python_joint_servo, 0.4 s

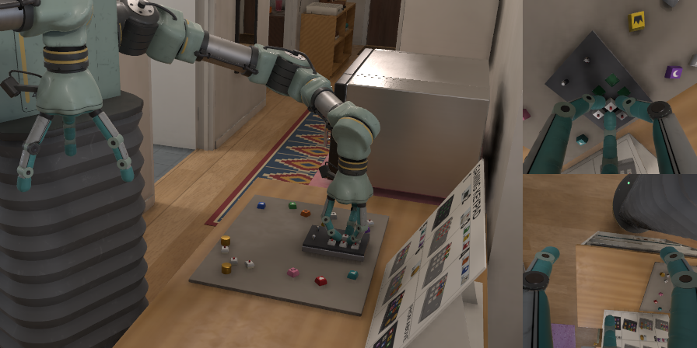R joints 109 39 -89 130 -106 110 146, 353 -144 320, 0 0 -100, 0 100 0, 142, tips 0 -82 147, 71 41 147, -71 41 147. L joints 55 58 -68 87 -137 97 99, 485 418 42, 0 0 -100, -22 98 0, 17, tips 0 17 146, 14 -8 146, -14 -7 146. Torso joints 502. Base. Camera 1136 -648 690, -59 71 -38, 76 65 4
right.servo_j([1.895, 0.681, -1.546, 2.271, -1.858, 1.928, 2.542])
right.gripper.move(0.142)
right.move_thumb(0.000, -0.082, 0.147)
right.move_index(0.071, 0.041, 0.147)
right.move_middle(-0.071, 0.041, 0.147)
left.servo_j([0.962, 1.016, -1.182, 1.515, -2.391, 1.696, 1.736])
left.gripper.move(0.017)
left.move_thumb(0.000, 0.017, 0.146)
left.move_index(0.014, -0.008, 0.146)
left.move_middle(-0.014, -0.007, 0.146)
torso.move(0.502)
base.move(0.000, 0.000, 0.000)

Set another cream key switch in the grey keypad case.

right.servo_j([1.895, 0.681, -1.545, 2.273, -1.857, 1.929, 2.544])
left.servo_j([0.983, 1.036, -1.184, 1.543, -2.388, 1.725, 1.731])
left.gripper.move(0.023)
left.move_thumb(0.000, 0.019, 0.146)
left.move_index(0.016, -0.009, 0.146)
left.move_middle(-0.017, -0.009, 0.146)
